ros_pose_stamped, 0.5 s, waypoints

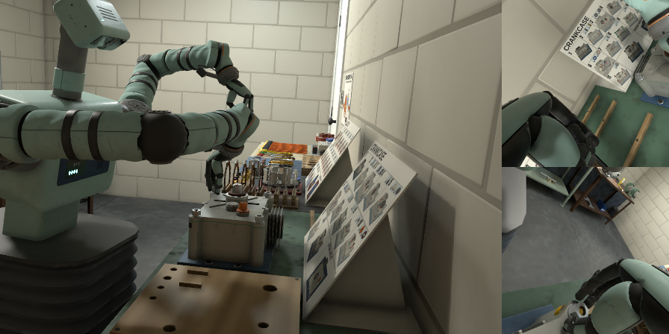R 364 169 977, 0 0 -100, -68 73 0, 22, tips 13 22 105, 18 56 105, 3 57 105. L 362 360 1142, 0 0 -100, -98 20 0, 0, tips 18 -37 67, 14 -40 105, 5 -37 62. Camera 742 -872 1241, -26 95 -18, 96 28 6
right_pose: {position: {x: 0.3638, y: 0.1688, z: 0.9769}, orientation: {x: -0.368, y: 0.930, z: 0.000, w: 0.002}}
right_gripper: {position: 0.0219}
right_thumb: {thumb_x: 0.0128, thumb_y: 0.0219, thumb_z: 0.1046}
right_index: {index_x: 0.0179, index_y: 0.0563, index_z: 0.1051}
right_middle: {middle_x: 0.0031, middle_y: 0.0566, middle_z: 0.1053}
left_pose: {position: {x: 0.3617, y: 0.3598, z: 1.1420}, orientation: {x: 0.634, y: -0.774, z: -0.001, w: 0.000}}
left_gripper: {position: 0.0000}
left_thumb: {thumb_x: 0.0179, thumb_y: -0.0369, thumb_z: 0.0674}
left_index: {index_x: 0.0145, index_y: -0.0399, index_z: 0.1045}
left_middle: {middle_x: 0.0049, middle_y: -0.0368, middle_z: 0.0625}

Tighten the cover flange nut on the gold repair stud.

right_pose: {position: {x: 0.3642, y: 0.1700, z: 0.9762}, orientation: {x: -0.196, y: 0.981, z: -0.001, w: 0.000}}
right_gripper: {position: 0.0063}
right_thumb: {thumb_x: 0.0128, thumb_y: 0.0303, thumb_z: 0.1047}
right_index: {index_x: 0.0180, index_y: 0.0482, index_z: 0.1053}
right_middle: {middle_x: 0.0031, middle_y: 0.0478, middle_z: 0.1054}
left_pose: {position: {x: 0.3618, y: 0.3610, z: 1.1417}, orientation: {x: 0.634, y: -0.773, z: 0.000, w: 0.001}}
left_thumb: {thumb_x: 0.0179, thumb_y: -0.0369, thumb_z: 0.0675}
left_index: {index_x: 0.0139, index_y: -0.0414, index_z: 0.1051}
left_middle: {middle_x: 0.0049, middle_y: -0.0371, middle_z: 0.0622}
